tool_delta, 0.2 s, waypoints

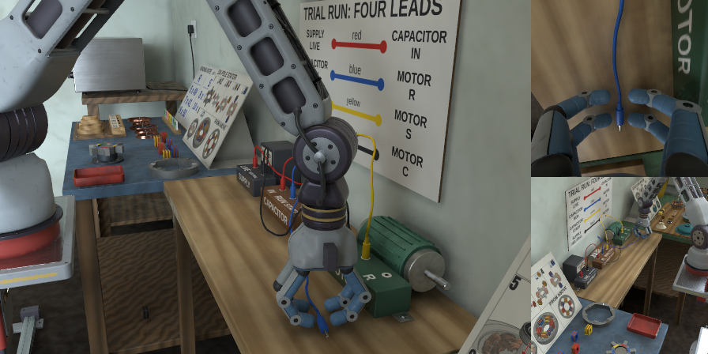R 78 400 611, 0 100 0, 99 0 12, 22, tips 18 -19 130, 18 19 130, -18 19 130, -18 -18 130. Base. Camera 404, 0 29 96, 100 0 0

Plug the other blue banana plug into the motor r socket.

R500500508500500500492t500504500i500495500m500495500r500504500
